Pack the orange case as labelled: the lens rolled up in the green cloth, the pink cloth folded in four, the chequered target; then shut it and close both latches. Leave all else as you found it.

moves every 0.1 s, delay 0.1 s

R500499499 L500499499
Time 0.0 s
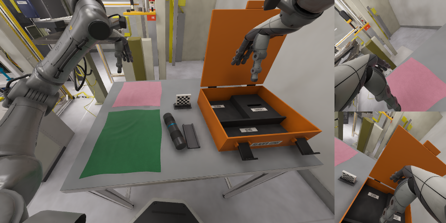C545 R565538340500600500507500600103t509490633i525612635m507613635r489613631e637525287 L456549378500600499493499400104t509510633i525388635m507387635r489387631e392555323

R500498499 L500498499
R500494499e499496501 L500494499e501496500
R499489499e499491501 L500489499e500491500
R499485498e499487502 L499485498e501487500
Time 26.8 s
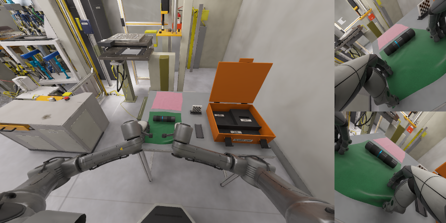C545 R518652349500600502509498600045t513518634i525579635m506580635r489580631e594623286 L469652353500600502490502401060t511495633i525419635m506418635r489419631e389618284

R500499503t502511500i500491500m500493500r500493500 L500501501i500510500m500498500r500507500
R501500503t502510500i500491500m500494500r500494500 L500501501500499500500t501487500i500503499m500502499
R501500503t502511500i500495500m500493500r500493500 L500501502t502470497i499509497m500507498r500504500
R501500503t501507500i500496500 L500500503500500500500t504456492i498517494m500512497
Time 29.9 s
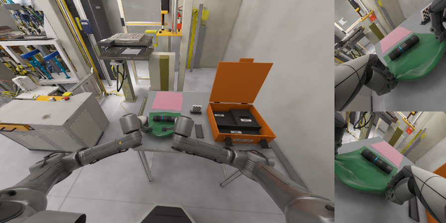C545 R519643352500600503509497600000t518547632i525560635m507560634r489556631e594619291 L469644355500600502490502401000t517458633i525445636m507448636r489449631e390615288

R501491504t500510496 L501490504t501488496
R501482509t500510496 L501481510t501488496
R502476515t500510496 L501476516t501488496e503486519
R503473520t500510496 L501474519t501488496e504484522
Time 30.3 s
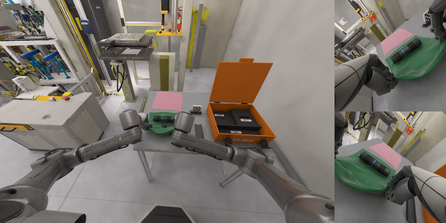C545 R519638355500600503509497600000t518547632i525560635m507560634r489556631e593618293 L469639359500600502490502401000t517458633i525445636m507448636r489449631e391614291

R503475523t500510496 L502475522t501488496e506485522
R503477526t500510496 L503477525t501488496e508486522
R504480529t500510496 L503481528t501488496e510486521
R505484531t500510496 L504485530t501488496e511487520
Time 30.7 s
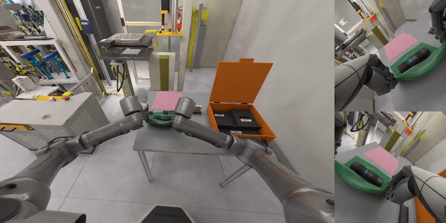C545 R520628366501600502509498600000t518547632i525560635m507560634r489556631e591610300 L470629369500600501490501401000t517458633i525445636m507448636r489449631e393607300

R505490531t500510496 L504489531t501488496
R504495531t500510496 L504494532t501488496
R504500532t500510496 L504501532t501488496
R504506532t500510496 L504507531t501488496
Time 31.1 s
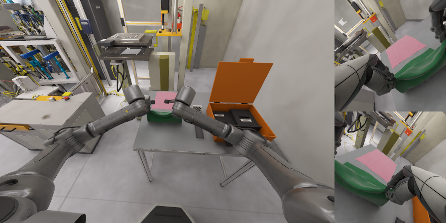C545 R522625381501600502509498600000t518547632i525560635m507560634r489556631e589604306 L471625384500600501490501400000t517458633i525445636m507448636r489449631e398602308

R504514530t500510496e494494506 L504513529t501488496
R503520526t500510496e494497504 L504519526t501488496
R502526521t500510496e492502501 L504526521t501488496
R501530516t500510496e491506499 L502530516t501488496
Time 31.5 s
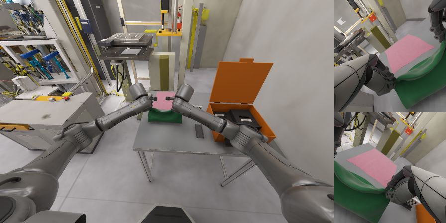C545 R523631394501600502509498600000t518547632i525560635m507560634r489556631e586601309 L473632396500600501490501401000t517458633i525445636m507448636r489449631e405601312

R500532510t500510496 L501532509t501488496
R500531503t500510496 L500531503t501488496
R500527498t500510496 L500526499t501488496
R501521497t500510496 L500519497t501488496
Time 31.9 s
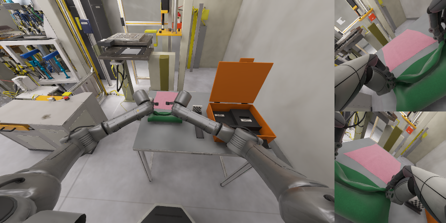C545 R523645398501600502509498600000t518547632i525560635m507560634r489556631e583604308 L474646400500600501490501401000t517458633i525445636m507448636r489449631e409605311

R500511497t500510496 L501510497t501488496
R500503498t500510496 Lt501488496
Rt500510496 Lt501488496
Rt500510496 Lt501488496
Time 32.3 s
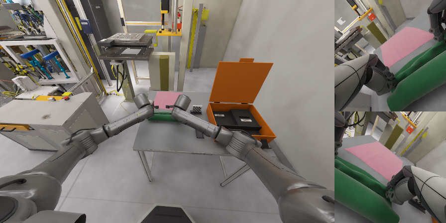C545 R523649397500600503509497600000t518547632i525560635m507560634r489556631e582607306 L474650400500600502490502401000t517458633i525445636m507448636r489449631e409608309

Rt500510496 Lt501488496
Rt500510496 Lt501488496
Rt500510496 Lt501488496
Rt500510496 Lt501488496
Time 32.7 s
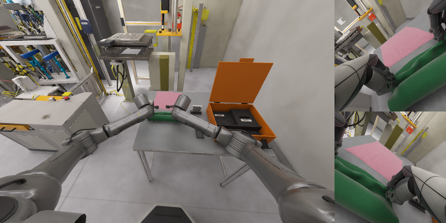C545 R523649397500600503509497600000t518547632i525560635m507560634r489556631e583607306 L474650400500600502490502401000t517458633i525445636m507448636r489449631e409608309

Rt500510496 Lt501488496
Rt500510496 Lt501488496
Rt500510496 Lt501488496
Rt500510496 Lt501488496
Rt500510496 Lt501488496
Rt500510496 Lt501488496
Rt500507497i499494498m499498499r500502500 Lt500491497i498510496m499502498r500497500
Rt498495500i499503499m500505500r500510501 Lt499501500i500497500m500491500r500488501
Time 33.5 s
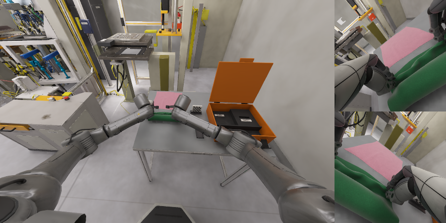C545 R523649397500600503509497600000t518547632i525560635m507560634r489556631e583607306 L474650400500600502490502401000t517458633i525445636m507448636r489449631e409608309

Rt497483502i500512501m500512501r500515500 Lt498512501i501484500m500484500r500483501
Rt497480502i500514501m500514501r500511499 Lt497516502i500482500m500481500r500482500
Rr500510499 Li499484499m500485500
Rr500506500 Lm500492500r500493499
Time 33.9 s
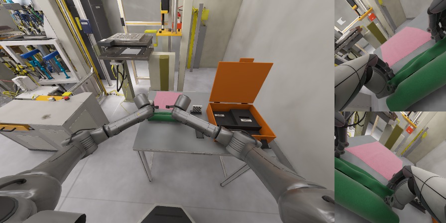C545 R523649397500600503509497600027t515530634i525573636m506573635r489570631e583607306 L474650400500600502490502401024t515470634i526430636m506430635r489430632e409608309

Li499497500
Lr500498500
hold
hold
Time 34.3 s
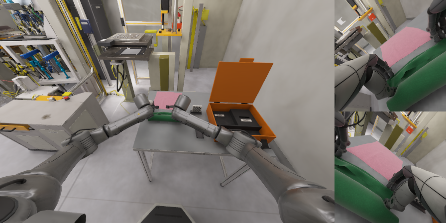C545 R523649397500600503509497600032t515526634i525575636m506575635r489575631e583607306 L474650400500600502490502401033t515474634i525425636m506425635r489425631e409608309

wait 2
R500494499 L500493500
R500485500 L500483502
R500478500 L497474502e496486509
R500476500 L493469501
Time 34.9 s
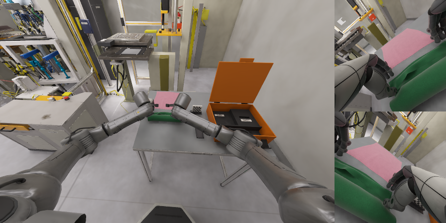C545 R523645397500600503509497600032t515526634i525575636m506575635r489575631e583606307 L473645401500600502490502401033t515474634i525425636m506425635r489425631e409607310

R495476494503500500500 L481471498
R489479484508500500500e504501498 L466477494
R482484474512500499500 L455482491
R475489468515500498500 L450485490
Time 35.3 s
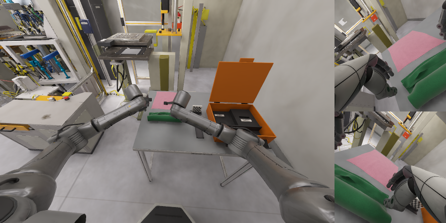C545 R519636394501599511509489599032t515526634i525575636m506575635r489575631e584605307 L462634400500600502490502401033t515474634i525425636m506425635r489425631e401601310

R471493465516500498500 L450487489
R472496464516500499500 L450488488e465485480
R477497469514500499500 L457489488
R483497478510500499500 L469490490
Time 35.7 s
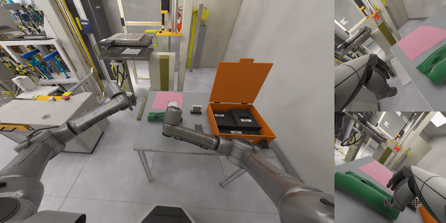C545 R508633381503594535509465593032t515526634i525575636m506575635r489575631e582613301 L440629396500600502490502401033t515474634i525425636m506425635r489425631e385596301

R490499488505500500500 L482493494
R497500495502500500500
L500499499
hold
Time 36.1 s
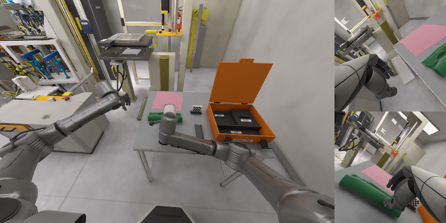C545 R504632377504591542509458590032t515526634i525575636m506575635r489575631e580617299 L434627394500600502490502401033t515474634i525425636m506425635r489425631e378592297

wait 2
Rt500501500i500501500
Rt502510500i501515501m500507502r500502501
Rt506533496i503540496m500532504r499513502
Rt511556484i503560483m500557498r497539500
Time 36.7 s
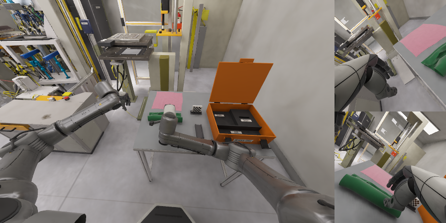C545 R504632377504591541509459591033t515529634i525579636m506577636r489576631e580617299 L433627394500600502490502401033t515474634i525425636m506425635r489425631e378592297

Rt513561471i502556473m499567482r494564485
Rt510546470i501533479m498553473r494558476
Rt505523482i500513489m498529479
Rt502507494i501508492m499512488r498512489
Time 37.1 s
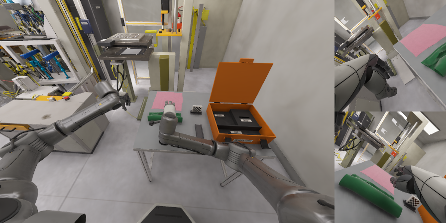C545 R504632377504591541509459591038t528596609i528647612m505653622r483641620e580617299 L434627394500600502490502401033t515474634i525425636m506425635r489425631e378592297

Rt501503497m500504495r499507493
Rr499505495e503494506
R500499499i500501499e510479517
Re514465526
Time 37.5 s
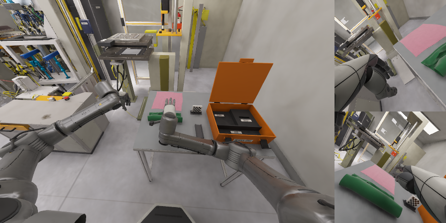C545 R504632377504591541509459591039t530604602i529655605m505665610r481656606e581616300 L434627394500600502490502401033t515474634i525425636m506425635r489425631e378592297

Re514458529
Re511455528
Re507453527
Re503452525
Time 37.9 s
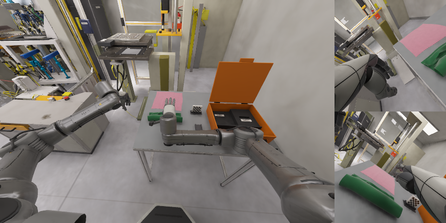C545 R504632377504591542509458590039t530605601i529655605m505665610r481656605e586599311 L433627394500600502490502401033t515474634i525425636m506425635r489425631e378592297

Re499452522
Re495451520
R500505499498500500500e492463515
R498515501497500500500e491490506
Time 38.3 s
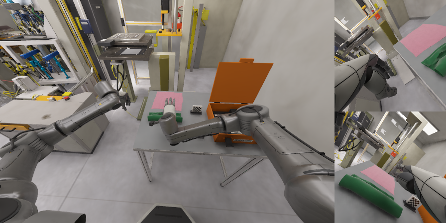C545 R504632377504591542509458590039t530605601i529655605m505665610r481656605e586578321 L433627394500600502490502401033t515474634i525425636m506425635r489425631e378592297

R494527503496500500500e489512499
R491539505495500500500e484520497
R491540505496500501500e483521496
R493531503498500501500e487518496
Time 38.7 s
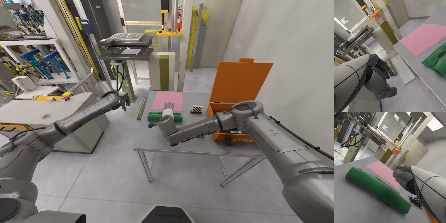C545 R501644378504593537509463593039t530605601i529655605m505665610r481656605e581579322 L433627394500600502490502401033t515474634i525425636m506425635r489425631e378592297

R497522503
R501517505
R503511514500500500500
R503505526e491498502
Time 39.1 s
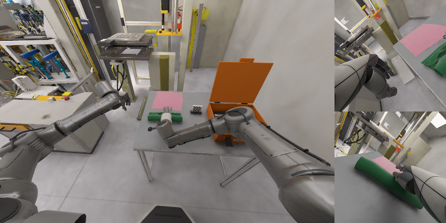C545 R500655381504594535509465593037t531606599i529655605m505665610r481656605e577585320 L434627394500600502490502401033t515474634i525425636m506425635r489425631e378592297

R503503533502500500500t499497503e489497502
R503503534505500500500t499497504e488503500
R504503533508500500500t499495506e487507499
R505502533510499499500t499495506e485509498
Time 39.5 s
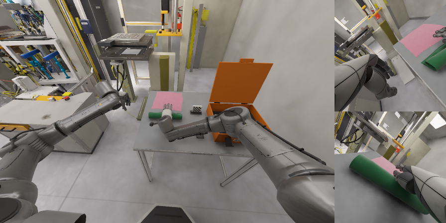C545 R501657394504593538509462592036t531608597i529655605m505665610r481656605e573585321 L434627394500600502490502401033t515474634i525425636m506425635r489425631e378592297

R505503534508499499500t499495505e482509498
R507506534504500500500t499496505e481508498
R507510534e478510497
R506512536e471513494
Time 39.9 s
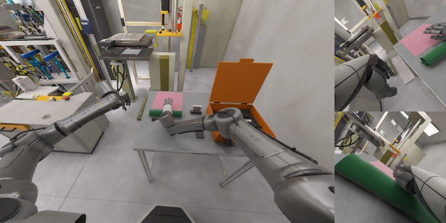C545 R503658411505589546509454588038t531606599i529655605m505665610r481656605e566587321 L434627394500600502490502401033t515474634i525425636m506425635r489425631e378592297

R505511536e464515492
R504510535e455518488
R504508526e455519486
R503504514e466517485
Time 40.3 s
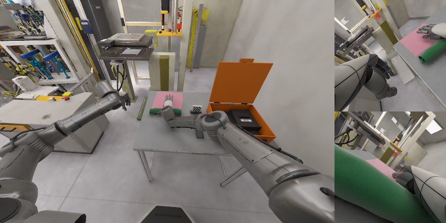C545 R504662427505590544509456589042t530602604i529655605m505665610r481656605e552590319 L434627394500600502490502401033t515474634i525425636m506425635r489425631e378592297

R502501505t500500499e475514487
R502504499502500500500t500501499e479509490
R502503499t500501499e481504492
R502496504503500500500e487499497
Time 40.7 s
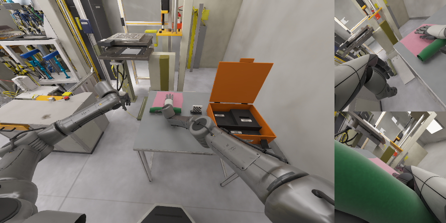C545 R505664432505590544509456589041t530602603i529655605m505665610r481656605e541593316 L434627394500600502490502401033t515474634i525425636m506425635r489425631e378592297

R502484505t500501498e506482511
R502474500t500502498e521467520
R500466492499500500500e527459521
R499463485494500501500e529460518
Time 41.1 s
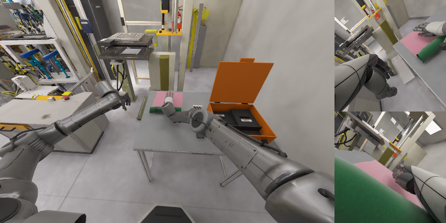C545 R505658433505589546509454588040t530604602i529655605m505665610r481656605e544584320 L434627394500600502490502401033t515474634i525425636m506425635r489425631e378592296

R495462478487499502500e528459516
R491465472481499502500e520455512
R490468470478500502500e507452509
R490469470477500501500
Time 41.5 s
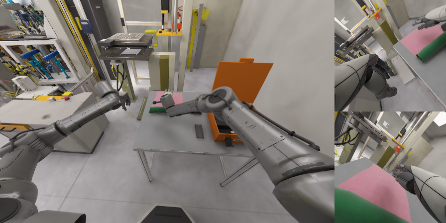C545 R502644425503595531510469595039t530605601i529655605m505665610r481656605e556564328 L433627394500600502490502401033t515474634i525425636m506425635r489425631e378592297

R491474473480499501500
R493480478485499501500
R496487487491499500500
hold
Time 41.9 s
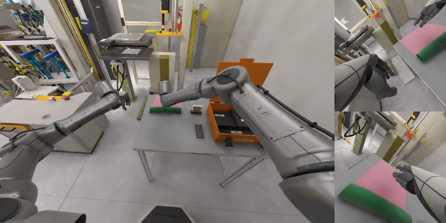C545 R498634413500600504510496599039t530605601i529655605m505665610r481656605e558548329 L434627394500600502490502401033t515474634i525425636m506425635r489425631e378592297

R500498498499500500500
hold
hold
Rt498492508i499496505m500498502
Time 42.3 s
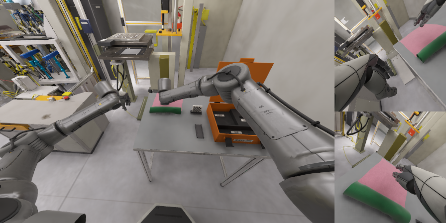C545 R498633412500600500510500600039t530605601i529655605m505665610r481656605e558546329 L434627394500600502490502401033t515474634i525425636m506425635r489425631e378592297

Rt492464527i498484516m501487512r501495506
Rt485427535i497474522m501469521r504486513
Rt483406523i497468522m502460520r506474519
Rt487423505m501464512r506472516
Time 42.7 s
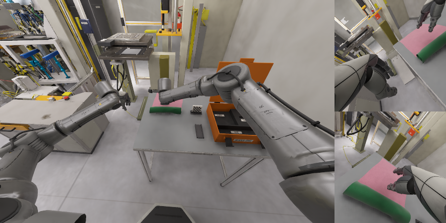C545 R498633412500600500510500600069t519552634i527634624m506641628r484646616e557546329 L434627394500600502490502401033t515474634i525425636m506425635r489425631e378592297

Ri499484507m501479504r504474512
Rt497482496m500491501r502483506
hold
Rt500501500i500501500m500498500r500496501
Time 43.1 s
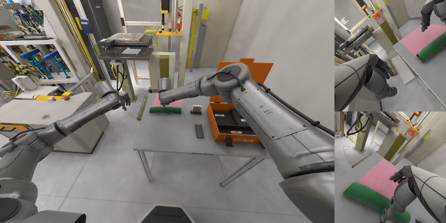C545 R498633412500600500510500600103t509491633i525610636m507613635r489614631e557546329 L434627394500600502490502401033t515474634i525425636m506425635r489425631e378592297

R503507496500499504500t501506500i500499499m500495500r500495500
R505516493501497508500m500495500r500495500
R506521493501497508500t501504500i500496500m500495500r500495500
R505522495500498507500t500501500m500499500r500495500e509519499
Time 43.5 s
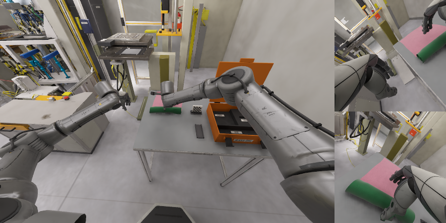C545 R499637410493600501507499600095t510497634i525608635m507608635r489608631e562549329 L434627394500600502490502401033t515474634i525425636m506425635r489425631e378592297

R502520496t500508501i500495501m500498500
R502518498t500501500i500499500r500499500
R502516499t500503500i500499500r500499500
R501514499t500497499m500498500
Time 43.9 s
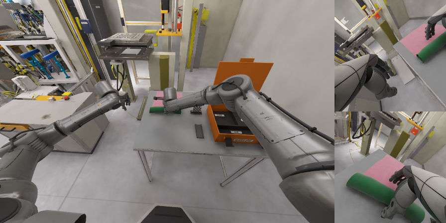C545 R499646409489599501506500600088t510501634i525604636m507606635r489605631e564556329 L434627394500600502490502401033t515474634i525425636m506425635r489425631e378592297

R501509498t500498500m500498500
hold
hold
Rt500501500m500498500r500499500
Rt501505500i500497500m500495500r500495500
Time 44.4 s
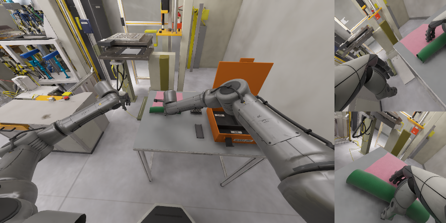C545 R499650409489599501506500600089t510499634i525604636m507604635r489604631e564560328 L434627394500600502490502401033t515474634i525425636m506425635r489425631e378592297

Rt501508500i500493500m500492500r500492500
Rt502510500i500490500m500490500r500490500
Rt502510500i500490500m500490500r500490500
Rt502510500i500490500m500490500r500490500
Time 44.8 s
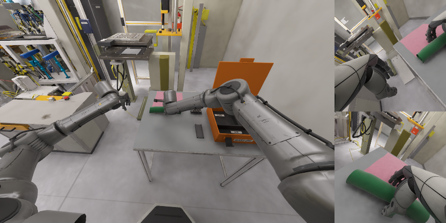C545 R499650409489599501506500600069t512508634i525595636m506593635r489594631e564560328 L434627394500600502490502401033t515474634i525425636m506425635r489425631e378592297

Rt502510500i500490500m500489500r500489500
Rt502510500i500489500m500489500r500489500
Rt501509500i500489499m500489500r500489500
Rt501509500i500494499m500495500r500495500
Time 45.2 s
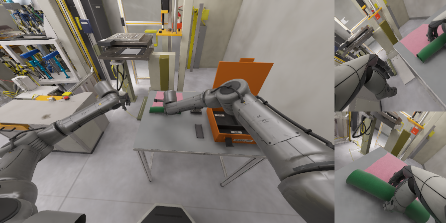C545 R499650409489599501506500600044t514520634i525581636m506580635r489580631e564560328 L434627394500600502490502401033t515474634i525425636m506425635r489425631e378592297

Rt500499500i500494500m500494500r500494500
Rt500505499i500498500m500498499r500494500
Rt501516497i499492498m500494498
Rt503527494i499487497m500493498r500495499
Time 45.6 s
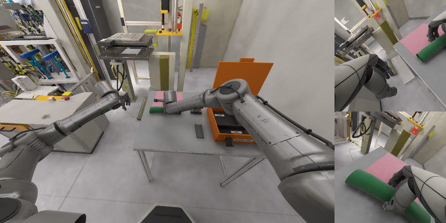C545 R499650409489599501506500600043t513518634i525578636m506577635r489576632e564560328 L434627394500600502490502401033t515474634i525425636m506425635r489425631e378592297

Rt503530493i499485497m500491498r500494498
Rt503530493
Rt503530493i499485496
Rt503530493r500495498
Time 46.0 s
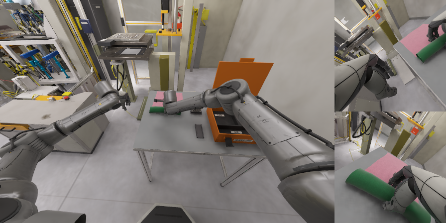C545 R499650409489599501506500600042t513519634i525577636m507577636r489576632e564560328 L434627394500600502490502401033t515474634i525425636m506425635r489425631e378592297

Rt503530492i499485496
R501492498t503531492
R501483498t503531492r500496499
R502472497t503530492e504479501
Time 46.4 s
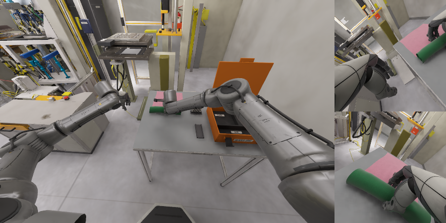C545 R499648409489599501506500600042t513519634i525577635m507577636r489576631e564559328 L434627393500600502490502401033t515474634i525425636m506425635r489425631e378592296

R502463496t503531492m499490497e506473501
R502457498t503530493e505471501 Le502500502
R501454499500499500500t503530493e503469500
R505453498t503531492i498484496e507469499
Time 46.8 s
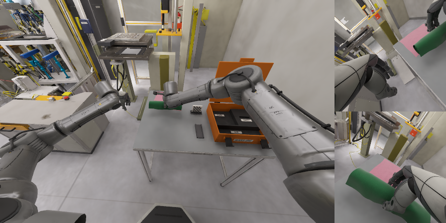C545 R499633409488599501506499600042t513518634i525577635m506577636r489576631e567548329 L434627393500600502490502401033t515474634i525425636m506425635r489425631e378592296

R510456495t503531492e512470497
R521463489t503531492e521471495
R534469483499500500500t503531492e533474492
R544480479t503531492e541481489
